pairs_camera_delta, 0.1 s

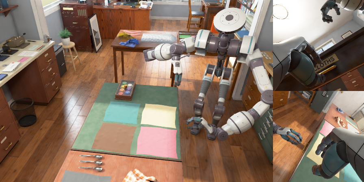R 320 -70 1683, 0 83 55, -10 55 -83, 34, tips 21 31 153, 30 85 154, 6 85 154. L 409 261 1660, -95 17 26, 28 82 50, 34, tips 21 -31 153, 30 -85 155, 6 -85 155. Base. Camera 1849, 0 -84 -55

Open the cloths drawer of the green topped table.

R: position x=+0 y=+0 z=+0 rotation rx=+0.0 ry=+0.0 rz=-0.1 grip=+1 thumb thumb_x=+0 thumb_y=+0 thumb_z=+0 index index_x=+0 index_y=-1 index_z=+0 middle middle_x=+0 middle_y=+0 middle_z=+0 | L: position x=-11 y=+3 z=+4 rotation rx=-0.2 ry=+0.0 rz=+0.8 grip=-1 thumb thumb_x=+0 thumb_y=+0 thumb_z=+0 index index_x=+0 index_y=+0 index_z=+0 | base forward=+0 left=+0 turn_left=+0.0
